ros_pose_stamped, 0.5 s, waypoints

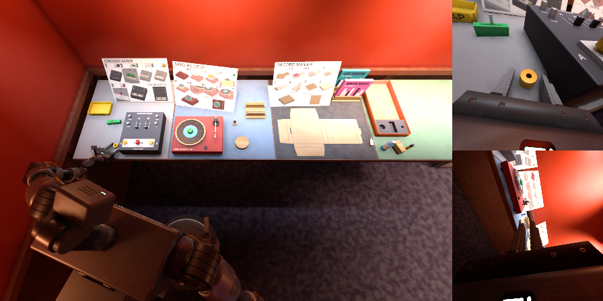R 222 -174 154, 91 41 -6, 6 2 100, 10. L 449 577 16, 91 -3 -42, -4 -100 -1, 52. Base. Camera 148 -317 1273, 38 15 -91, 35 -94 -1
right_pose: {position: {x: 0.2223, y: -0.1736, z: 0.1544}, orientation: {x: 0.397, y: 0.611, z: 0.575, w: 0.372}}
right_gripper: {position: 0.0100}
left_pose: {position: {x: 0.4493, y: 0.5773, z: 0.0164}, orientation: {x: 0.843, y: -0.018, z: 0.538, w: 0.008}}
left_gripper: {position: 0.0519}
base: {forward: 0.0000, left: 0.0000, turn_left: 0.000}

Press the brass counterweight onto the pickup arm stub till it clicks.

right_pose: {position: {x: 0.2216, y: -0.1748, z: 0.1546}, orientation: {x: 0.397, y: 0.611, z: 0.575, w: 0.371}}
left_pose: {position: {x: 0.4494, y: 0.5770, z: 0.0166}, orientation: {x: 0.843, y: -0.015, z: 0.537, w: 0.012}}
left_gripper: {position: 0.0119}
base: {forward: -0.0001, left: 0.0000, turn_left: -0.001}
